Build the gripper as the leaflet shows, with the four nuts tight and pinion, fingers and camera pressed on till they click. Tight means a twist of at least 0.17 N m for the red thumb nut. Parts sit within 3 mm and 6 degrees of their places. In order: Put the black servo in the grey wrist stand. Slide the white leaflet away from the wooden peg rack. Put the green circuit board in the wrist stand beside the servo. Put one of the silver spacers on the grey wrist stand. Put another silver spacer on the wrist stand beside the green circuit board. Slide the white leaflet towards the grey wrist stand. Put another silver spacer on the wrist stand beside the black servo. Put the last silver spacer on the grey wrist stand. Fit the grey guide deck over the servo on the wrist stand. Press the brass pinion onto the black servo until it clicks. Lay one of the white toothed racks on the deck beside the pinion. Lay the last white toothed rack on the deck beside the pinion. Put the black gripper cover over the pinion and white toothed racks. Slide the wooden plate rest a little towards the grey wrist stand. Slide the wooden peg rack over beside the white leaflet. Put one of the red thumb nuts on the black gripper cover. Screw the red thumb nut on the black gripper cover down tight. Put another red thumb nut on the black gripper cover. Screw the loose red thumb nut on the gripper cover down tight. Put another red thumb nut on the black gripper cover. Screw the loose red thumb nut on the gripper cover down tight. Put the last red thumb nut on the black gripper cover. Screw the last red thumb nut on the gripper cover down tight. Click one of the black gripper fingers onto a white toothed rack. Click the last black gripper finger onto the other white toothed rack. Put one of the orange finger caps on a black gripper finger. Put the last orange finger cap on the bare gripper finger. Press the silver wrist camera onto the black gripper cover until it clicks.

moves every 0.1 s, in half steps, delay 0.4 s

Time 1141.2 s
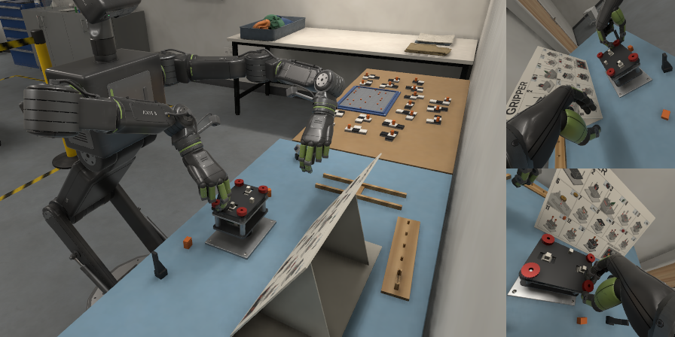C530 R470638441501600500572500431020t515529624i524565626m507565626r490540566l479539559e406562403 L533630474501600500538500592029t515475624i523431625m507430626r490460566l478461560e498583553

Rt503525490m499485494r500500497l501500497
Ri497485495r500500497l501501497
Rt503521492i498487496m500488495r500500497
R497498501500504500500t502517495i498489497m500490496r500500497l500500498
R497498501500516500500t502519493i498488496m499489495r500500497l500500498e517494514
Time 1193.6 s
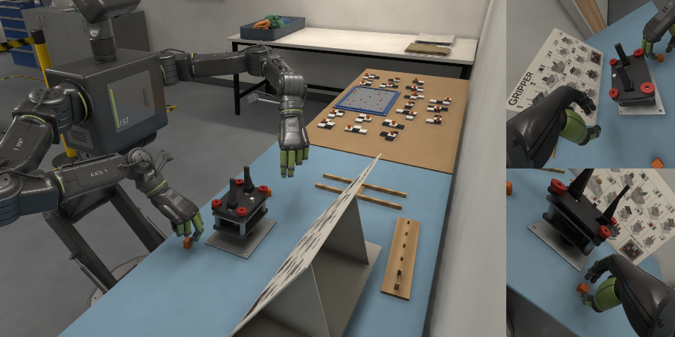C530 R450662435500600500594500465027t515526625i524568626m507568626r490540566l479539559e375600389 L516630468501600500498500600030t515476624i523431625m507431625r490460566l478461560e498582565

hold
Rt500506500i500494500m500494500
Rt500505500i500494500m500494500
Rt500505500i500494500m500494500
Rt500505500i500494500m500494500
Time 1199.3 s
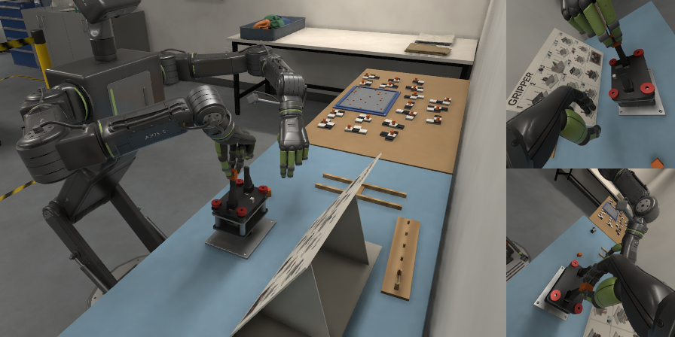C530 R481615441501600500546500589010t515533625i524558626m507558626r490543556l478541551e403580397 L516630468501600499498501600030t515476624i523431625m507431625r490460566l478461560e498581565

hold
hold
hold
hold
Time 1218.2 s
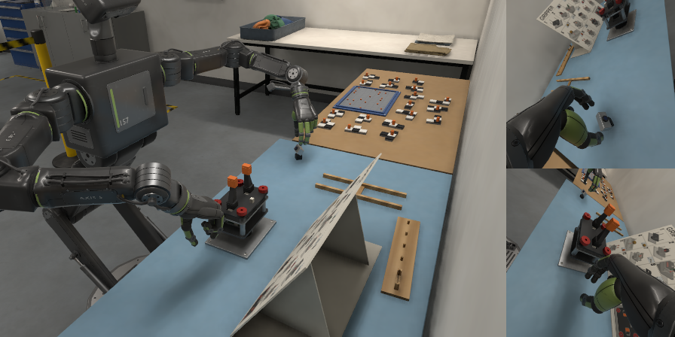C530 R465644414501600500574500567030t515524624i524570625m506569625r490540566l479539560e374591388 L534649557501600500477501597055t515488625i524419626m506418625r490459566l479461559e471590623

R498498499 L497524497
L498534499500502500500
L497534501
L497532501
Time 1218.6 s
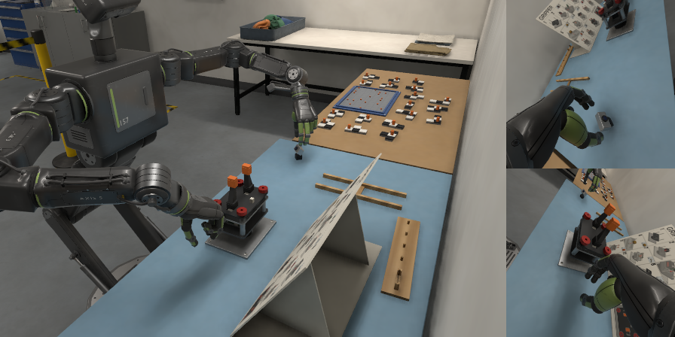C530 R465644414501600500574500567030t515524624i524570625m506569625r490540566l479539560e375591388 L534650557500600500479500598055t515488625i524419626m506418625r490459566l479461559e472589623

L498518499
L498504499
hold
Lt500495500i500505500m500505500
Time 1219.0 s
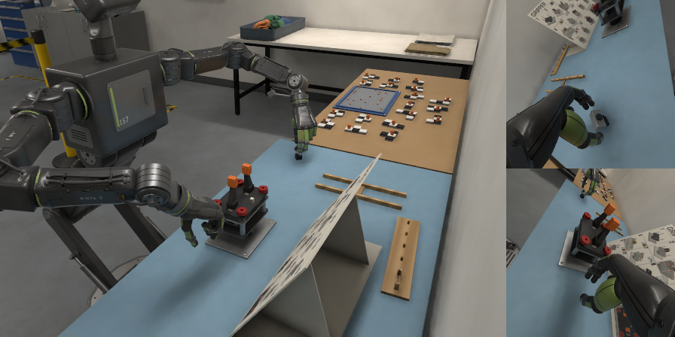C530 R465644414500600500574500567030t515524624i524570625m506569625r490540566l479539560e375591388 L534657557500600500481500598055t515488625i524419626m506418625r490459566l479461559e473591621

hold
Lt500495500i500505500m500505500
Lt500496500i500505500m500505500
Lt500496500i500505500m500505500
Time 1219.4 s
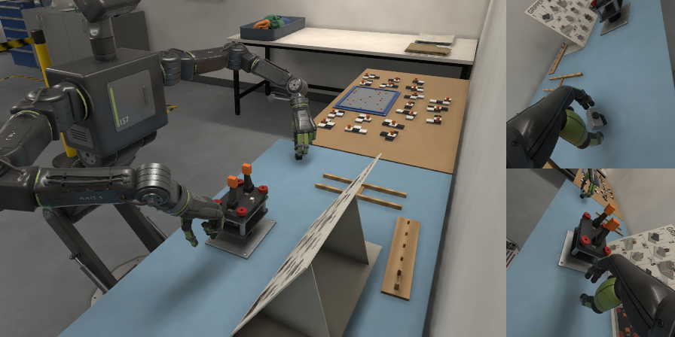C530 R465644414501600500574500567030t515524624i524570625m506569625r490540566l479539560e375591388 L534659557500600500480500598054t515488625i524419626m506419625r490459566l479461559e473591621

Lt500496500i500506500m500505500
Lt500495500i500506500m500505500
Lt500496499i500502499m500501499
Lt501488498i499505499m500504499r500500498l500500498
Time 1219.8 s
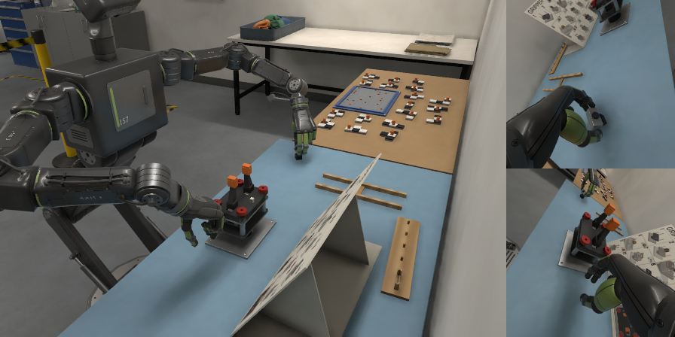C530 R465644414501600500574500567030t515524624i524570625m506569625r490540566l479539560e374591388 L534659557500600500480500598041t515482625i524426626m506426625r490459566l479461559e473591621

Lt502479495i499508498m499507497r500500497
Lt502477495i499511498m499510497l501500497
Li499513497m499511497r500500497
Lm500511497r500500497l501499497
hold
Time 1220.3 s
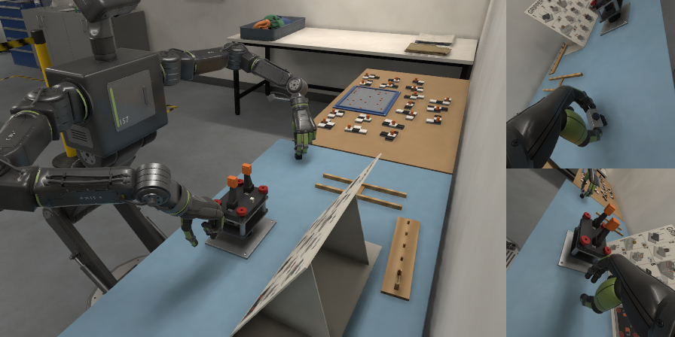C530 R465644414501600500574500567030t515524624i524570625m506569625r490540566l479539560e375591388 L534659557500600500480500598038t515481624i524428625m507427625r490459565l479461559e473591621

Lr500500497l500500498
L498494499l500500498
R505502497500504500500 L506484495
R513508493500510500500 L514470490r500499497l500499498
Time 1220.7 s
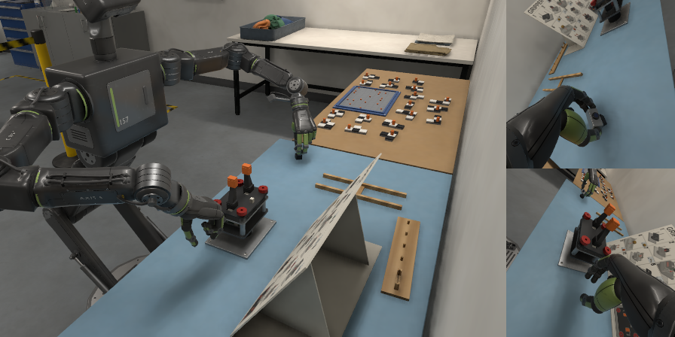C530 R465644414501600500574500567030t515524624i524570625m506569625r490540566l479539560e375591388 L534659557500600500480500598036t515480624i524428625m506428625r490459561l479460555e473591621

R514524494500516500500 L523458474501504498500
R510536495500520500500 L528448457501506498500
R505536497500520500500 L523444434500510500500r500499499l500499499e541488456
R503530499500516500500 L513442418500512500500
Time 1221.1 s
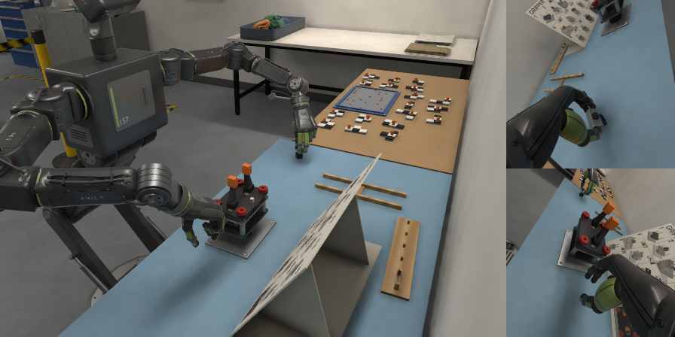C530 R466645414500600500576500564030t515524624i524570625m506569625r490540566l479539560e376591388 L536656556500600500480500598036t515480624i524428625m506428625r490459559l479460553e474591620

R501520498499512497500 L499448410500514500500
R500512500499508497500 L490454405500516500500r499499499
R498508499 L482462404501518498500
R498504499 L478466405501518498500e532486439
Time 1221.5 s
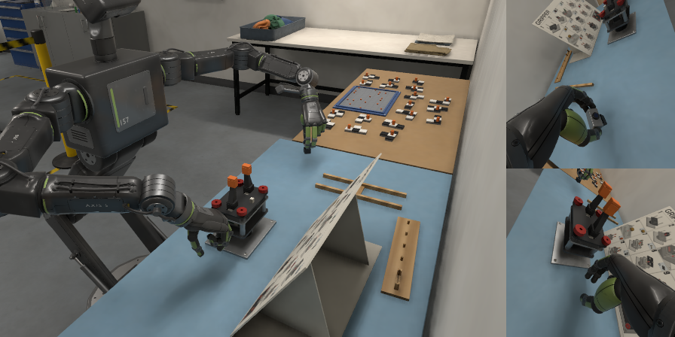C530 R469653413500600500585500553030t515524624i524570625m506569625r490540566l479539560e376594388 L541645543501600500487500599036t515480624i524428625m506428625r490458557l478459551e482589612

L472470403500518500500e531486436
L469470404500516500500e530486432
R497498501 L465474405498516499500e525488433
L465474405498516499500
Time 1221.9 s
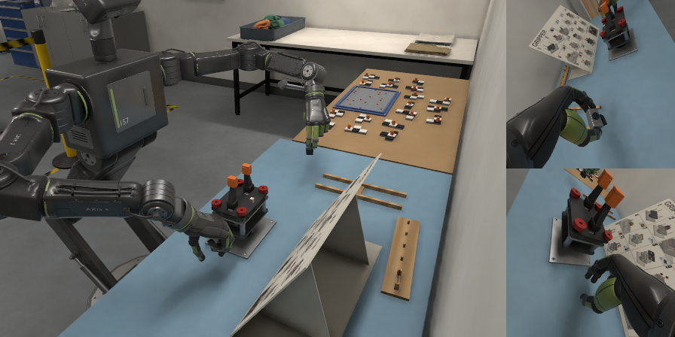C530 R469655413500600500587500550030t515524624i524570625m506569625r490540566l479539560e376594389 L538637522501600500501500600036t515480624i524428625m506428625r490457556l478458551e490586599

L463476404500514500500
L461476404500514500500
L460480406498516499500e510486421
L457482409498516499500e506486420
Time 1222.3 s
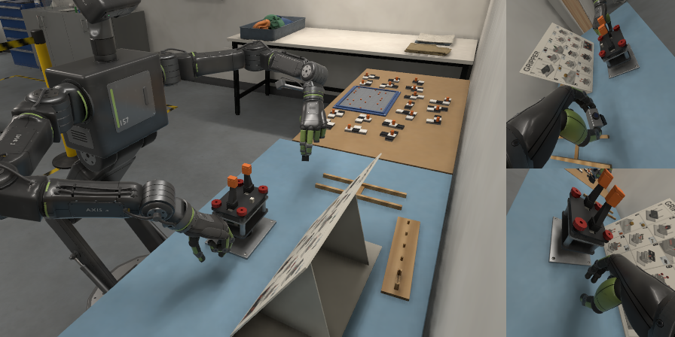C530 R469655413500600500587500550030t515524624i524570625m506569625r490540566l479539560e376595388 L532632500501600500513500599036t515480624i524428625m506428625r489457556l478458551e495583585

L455480410500516500500
L453480410500518500500
L450484411498518499500
L447486414498516499500e488492412
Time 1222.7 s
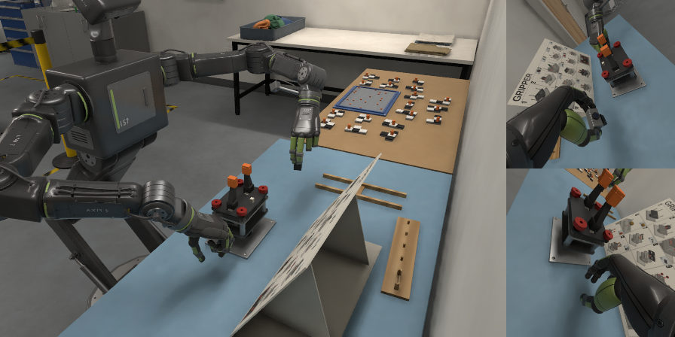C530 R469655413500600500587500550030t515524624i524570625m506569625r490540566l479539560e375595388 L524627479501600500525500597036t515480624i524428625m506428625r489457556l478458551e498581567

L441488421500516500500
L436490430499514497500
L437496447498510499500
L444500466498506499500
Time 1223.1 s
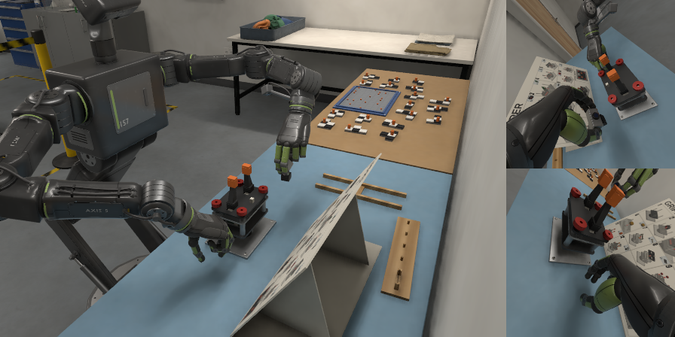C530 R469655413501600500587500550030t515524624i524570625m506569625r490540566l479539560e375595388 L513624458500600500537500593036t515480624i524428625m506428625r489457556l478458551e496580548

L452506485500504500500
L459508498
L471506506e502494507
L481506507498502499500
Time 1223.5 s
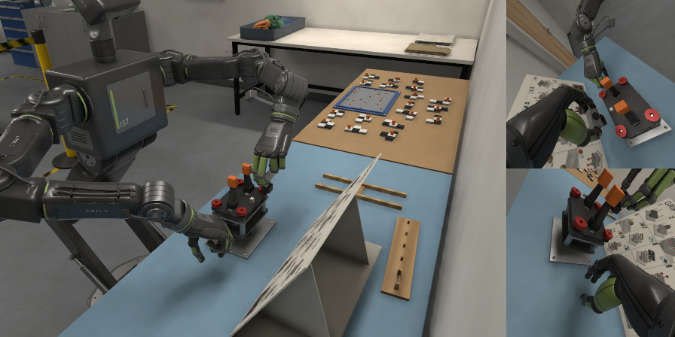C530 R469655412501600500587500550030t515524624i524570625m506569625r490540566l479539560e375595388 L500623445501600500545500589036t515480624i524428625m506428625r489457556l478458551e494579537

L492504506
L496506505
hold
L499498502
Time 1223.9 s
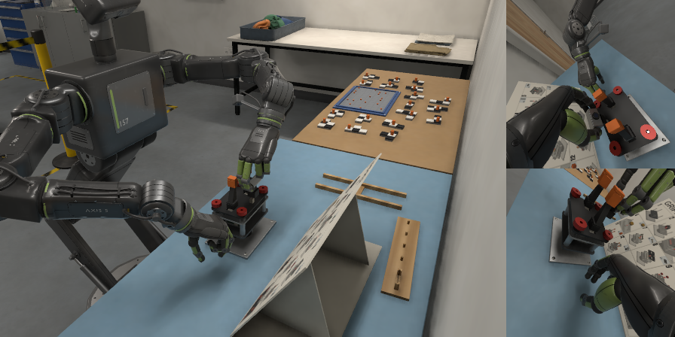C530 R469655413501600500587500550030t515524624i524570625m506569625r490540566l479539560e376594388 L494625445501600499546500589036t515480624i524428625m506428625r489457556l478458551e494579538

hold
hold
hold
hold
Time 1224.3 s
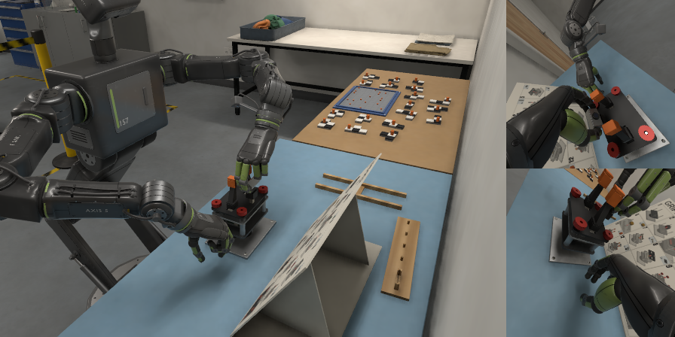C530 R469655413501600500587500550030t515524624i524570625m506569625r490540566l479539560e376594388 L494626445501600499547500588036t515480624i524429625m506428625r489457556l478458551e494579539

R501498504 L500498506
hold
hold
R499496504 L499498504
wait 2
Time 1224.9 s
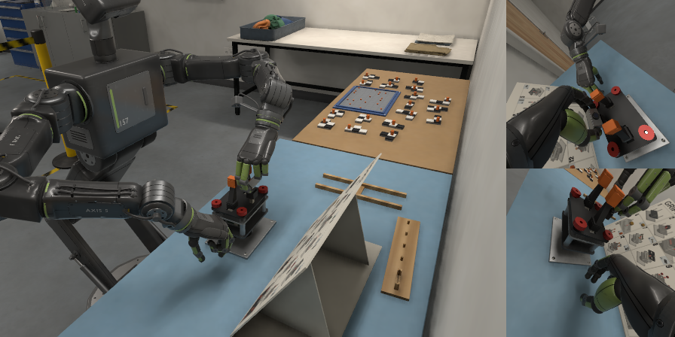C530 R469655413501600500587500550030t515524624i524570625m506569625r490540566l479539560e376594389 L494626445501600499547500588036t515480624i524429625m506428625r489457556l478458551e494579539

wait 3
L499500504499502504500
L499502504496504505500
L499502504
L499498504497500501500
L497498503
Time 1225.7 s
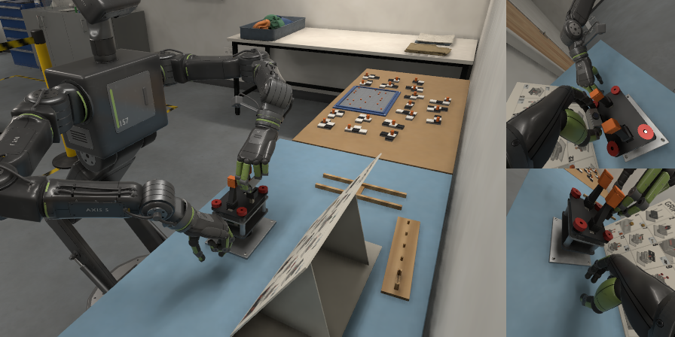C530 R469655413501600500587500550030t515524624i524570625m506569625r490540566l479539560e376594388 L494626445500600499547501588036t515480624i524429625m506428625r489457556l478458551e494580539

hold
hold
hold
hold
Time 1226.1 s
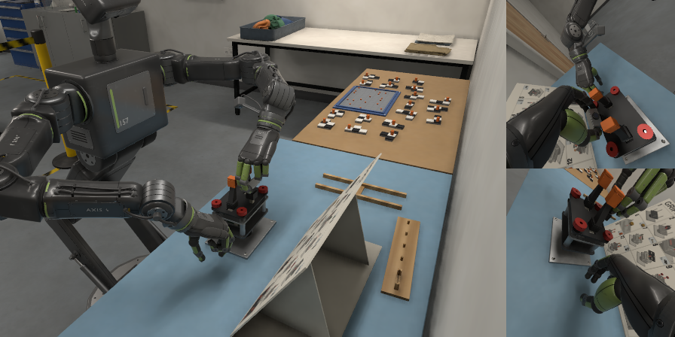C530 R469655413501600500587500550030t515524624i524570625m506569625r490540566l479539560e376594388 L493627445498600497548503588036t515480624i524429625m506428625r489457556l478458551e495581540

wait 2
L499496504499502502500
hold
L499500502
L499502502
L499504504
L499504504
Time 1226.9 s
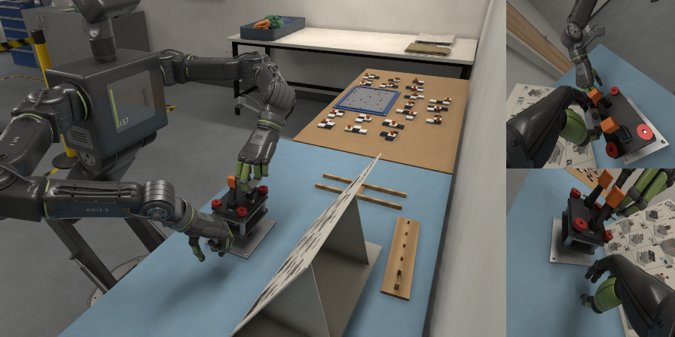C530 R469655413501600500587500550030t515524624i524570625m506569625r490540566l479539560e376594388 L493627445497600497549504587036t515480624i524429625m506428625r489457556l478458551e495582540

hold
hold
hold
hold
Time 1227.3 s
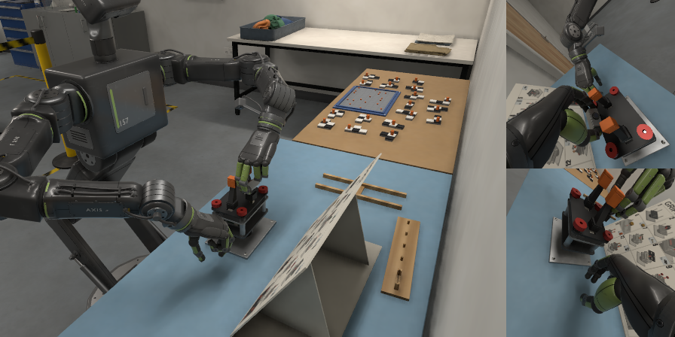C530 R469655413501600500587500550030t515524624i524570625m506569625r490540566l479539560e376594388 L493628445497600497549504587036t515480624i524429625m506428625r489457556l478458551e495582540

hold
L499498504
L499494504
L499494502500502500500
L499494502503502499500
L499498502
L499500502
L499504504
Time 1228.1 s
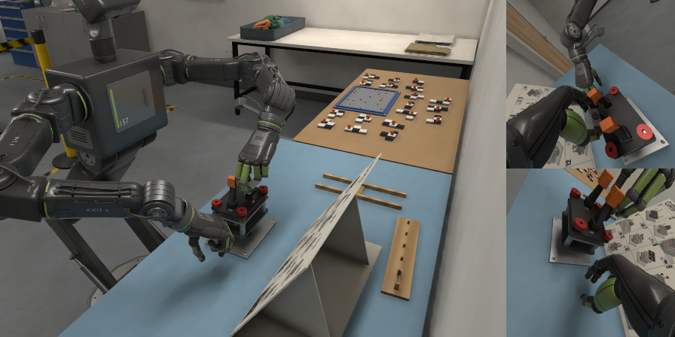C530 R469655413501600500587500550030t515524624i524570625m506569625r490540566l479539560e376594389 L493627445497600497549504587036t515480624i524429625m506428625r489457556l478458551e494582539

L499504504
L499502504
hold
hold
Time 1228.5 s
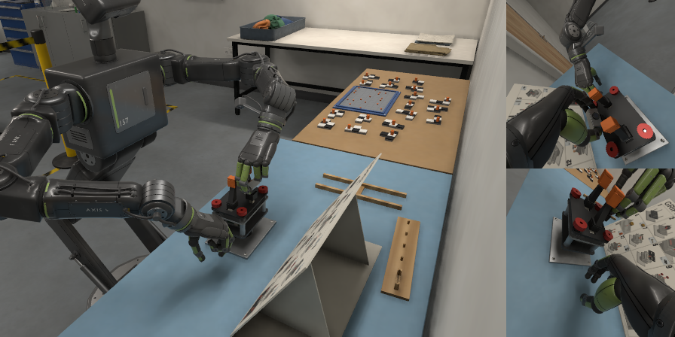C530 R469655413501600500587500550030t515524624i524570625m506569625r490540566l479539560e376594388 L493628445498600499549502587036t515480624i524429625m506428625r489457556l478458551e494582539

hold
hold
hold
hold
L499502502t504466489i498518495m499516495
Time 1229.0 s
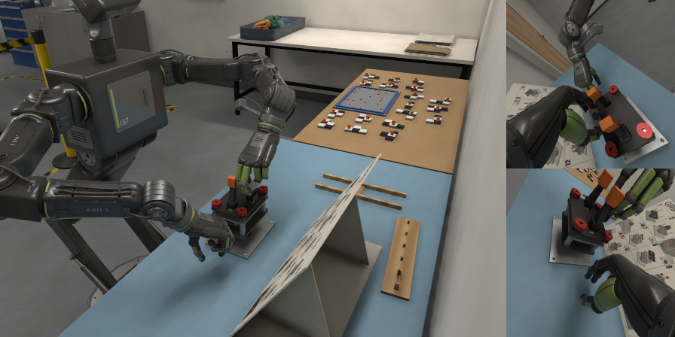C530 R469655413501600500587500550030t515524624i524570625m506569625r490540566l479539560e376594388 L494629445498600499549502587036t515480624i524429625m506428625r489457556l478458551e494582539

L499506502t505457483i497523493m499520492
L497510503t505456482m499521492
L499512504t505455481i497524492m499522491
L499514502
L499516502
L499520504
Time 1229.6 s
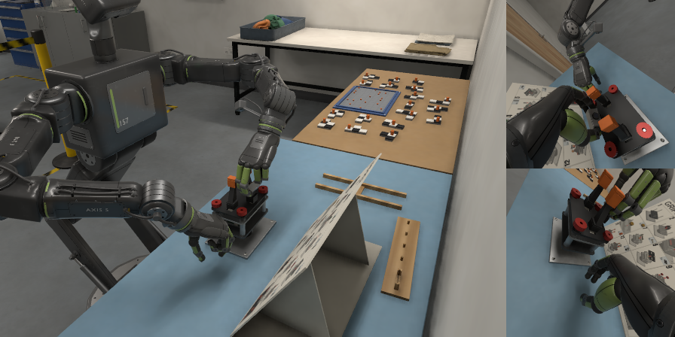C530 R469655413501600500587500550030t515524624i524570625m506569625r490540566l479539560e376594388 L493630445498600499549502587035t515479624i523429625m506429625r489457556l478458551e494583539

L499522504
L499522502
hold
hold
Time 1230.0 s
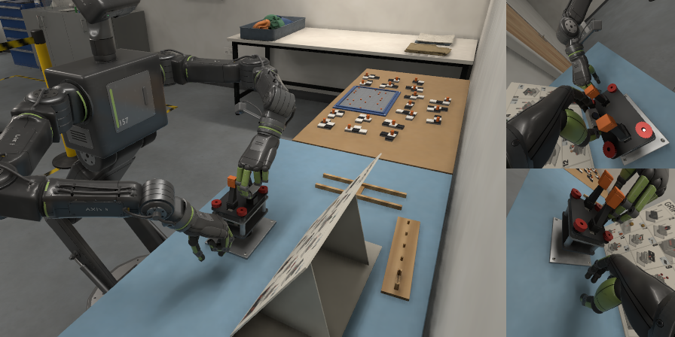C530 R469655413501600500587500550030t515524624i524570625m506569625r490540566l479539560e376594389 L493631445498600498549503587035t515479624i522429625m505429625r489457556l478458551e494584539

L499516504
L499510504
L499504504
L499498504
L499496504
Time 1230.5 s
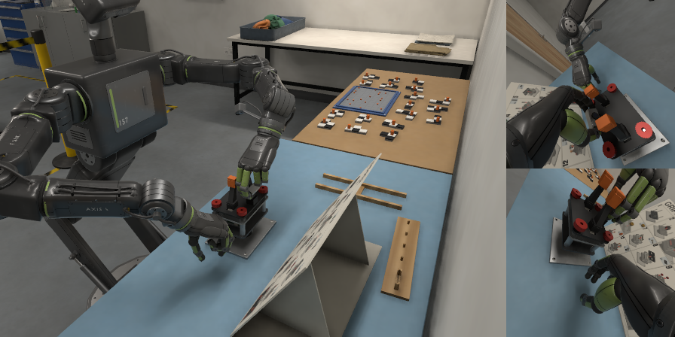C530 R469655413501600500587500550030t515524624i524570625m506569625r490540566l479539560e376594389 L493631445498600498549502587035t515479624i522429625m505429625r489457556l478458551e494584538

L499494504
hold
L499494504497500501500
R499498504
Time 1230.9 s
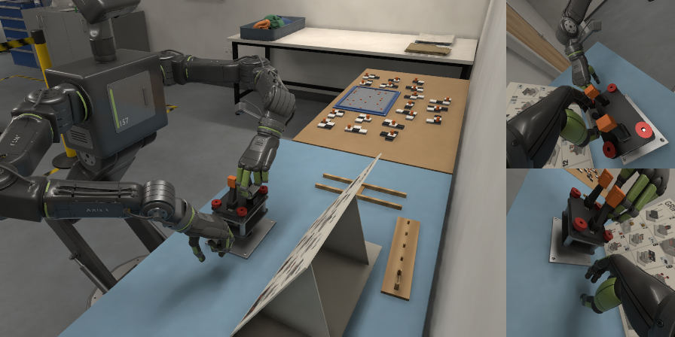C530 R469655413501600500587500550030t515524624i524570625m506569625r490540566l479539560e376594389 L493631445498600499550502587035t515479624i522429625m505429625r489457556l478458551e494584538

hold
hold
hold
hold
hold
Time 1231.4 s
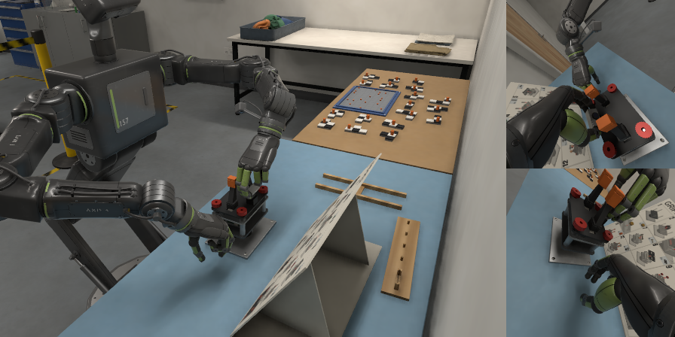C530 R469655413501600500587500550030t515524624i524570625m506569625r490540566l479539560e376594388 L493631445498600499549502587035t515479624i522428625m505429625r489457556l478458551e494584539

Lt502476493i500513497m500512496
Lt500501500i500501500m500501500
Lt500502500i500498500m500498500
Lt500504500i499496500m500496500
Lt500508500i500491500m500491500r500501502l500501502
Lr500501504l500501504
L499500502t500503500i501497500m501497500l500501503
Li501501500r500501506l501501505
R499488504t500488500i500511500m500512500 L499490502t500498500e498490493
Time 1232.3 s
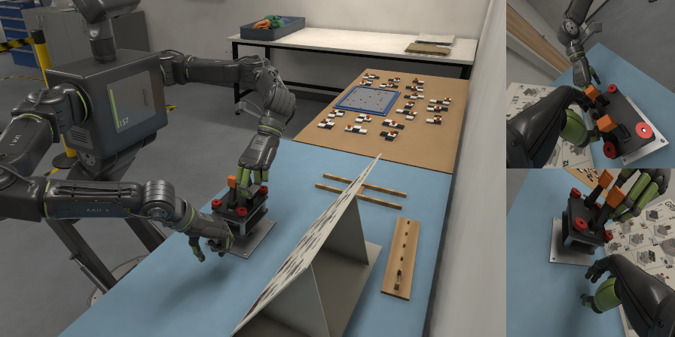C530 R469655413501600500587500550030t515524624i524570625m506569625r490540566l479539560e376594388 L493630445498600498549503587045t515484624i522424626m505424625r490458556l478459552e494584539

R496474505t500485500i500515500m500515500e500488500 L499474504r500501505l501501504e497482495
R494452506 L498454506r500500502e498476499
R494430506 L498440506t500499500r500500502
R491418508500498500500 L501436517501496498500t500504500i501495500m500495500
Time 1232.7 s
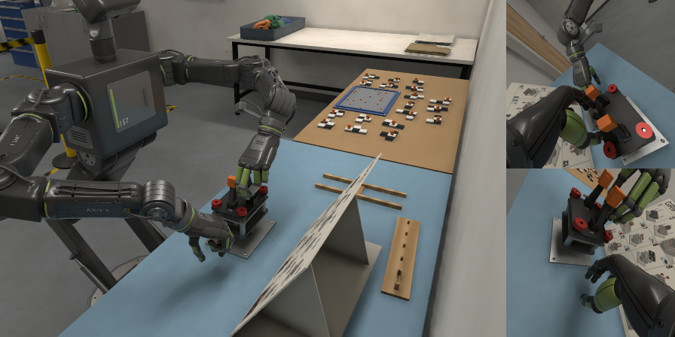C530 R469655413501600500586500550033t515523625i524571625m506571625r490540566l479539560e376594388 L494630445497600498549503587051t515487624i523421626m506421625r490459563l478460557e494583539

R490408512 L504434533501492498500
R489410513 L509446557501490498500
R489420513 L512466581501488498500e513476578
R490436512499498502500 L516488597503488499500e512488596
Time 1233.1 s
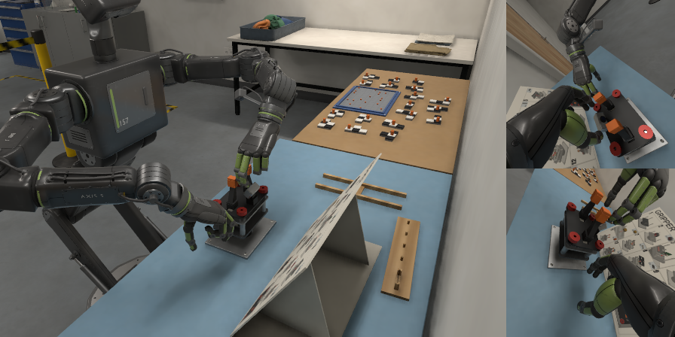C530 R467641414501600500586499551059t515510624i524584625m506584625r490540566l479539560e374589388 L494618447498600498549502587051t515487624i523420626m506420625r490459566l479461559e494577540

R490452512 L517504600502488501500e507496597
R490466512 L514518590502488501500
R489476509 L510524574501490498500
R489486507 L507524557501492498500
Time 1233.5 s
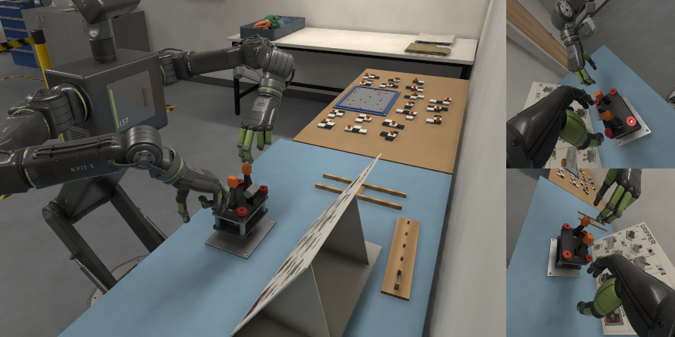C530 R465624416501600500586500551060t515509624i524584625m506584625r490540566l479539560e372584388 L496611463500600499541501591059t515490624i524416626m506416625r490459566l479461559e497572557

L505522544502494501500
R497500503 L503518530
L504512522
L502506515
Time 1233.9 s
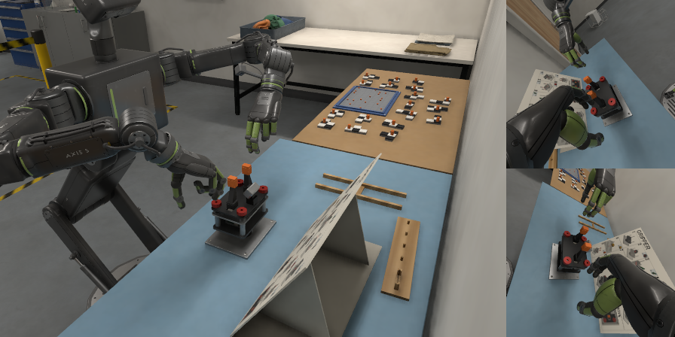C530 R463619418500600500586500552060t515509624i524584625m506584625r490540566l479539560e371582388 L499616479501600499533501594059t515490624i524416626m506416625r490459566l479461559e496574575

L500504508
L498502506
hold
hold
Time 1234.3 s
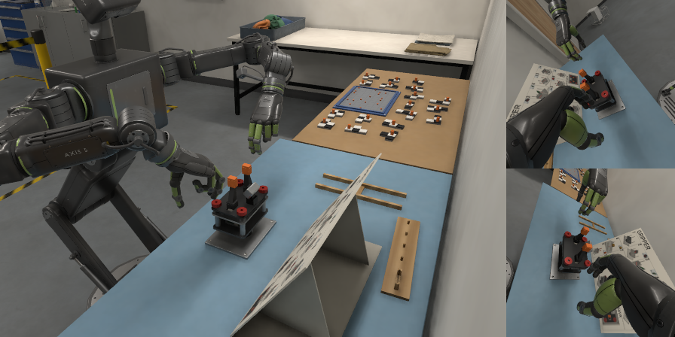C530 R463619418500600500586500552060t515509624i524584625m506584625r490540566l479539560e371582388 L499619484500600500532500595059t515490624i524416626m506416625r490459566l479461559e496576579

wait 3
L500496500
hold
hold
L497498501
hold
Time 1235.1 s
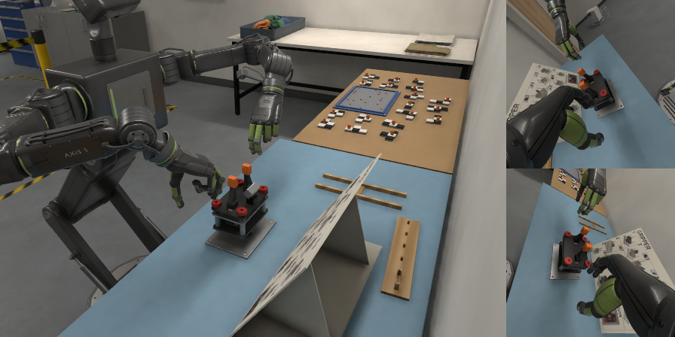C530 R463619418500600500586500552060t515509624i524584625m506584625r490540566l479539560e371582388 L499619485500600500532500595059t515490624i524416626m506416625r490459566l479461559e496576580

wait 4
R491492514500504500500
R485488529500510500500e485488500
R475484545501520498500
R470484556500530500500
